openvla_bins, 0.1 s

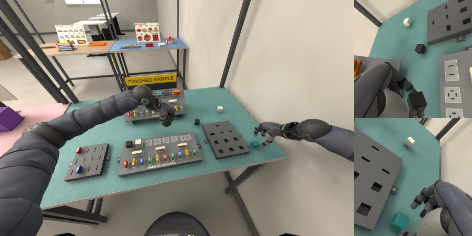R 404 104 579, 0 71 71, -6 -71 71, 25, tips 15 19 124, 15 75 125, 7 43 74, -10 40 66, -22 39 60. L -46 22 604, -5 72 70, -76 42 -49, 13, tips 15 -27 124, 15 -64 125, 6 -45 62, -10 -42 56, -22 -42 51. Base. Head 0 45. Camera 555, 0 -71 -71

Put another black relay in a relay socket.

128 128 128 128 128 128 67 128 128 128 128 128 128 128 128 128 128 128 128 128 128 128 124 130 126 119 136 128 0 128 128 128 128 128 128 128 128 128 128 128 128 128 128 128 128 128 128 128 128
